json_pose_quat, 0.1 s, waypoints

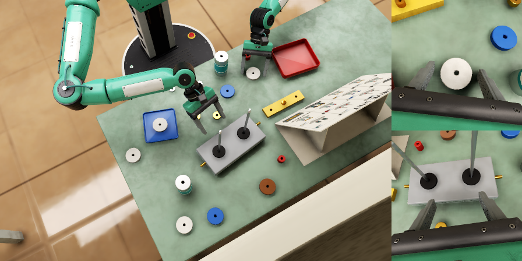R 678 -111 105, 66 12 -74, 18 -98 0, 80. L 543 167 18, 52 -43 -74, -64 -77 0, 80. Base. Camera 1042 -342 1155, -33 15 -93, 51 86 -5
{"right": {"position": [0.678, -0.111, 0.105], "rotation": [0.032, -0.929, -0.086, -0.359], "gripper": 0.080}, "left": {"position": [0.543, 0.167, 0.018], "rotation": [0.122, 0.878, -0.317, 0.338], "gripper": 0.080}, "base": [0.000, 0.000, 0.000]}

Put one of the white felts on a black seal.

{"right": {"position": [0.660, -0.176, 0.101], "rotation": [0.031, -0.928, -0.088, -0.361]}, "left": {"position": [0.543, 0.167, 0.019], "rotation": [0.121, 0.880, -0.315, 0.336]}}
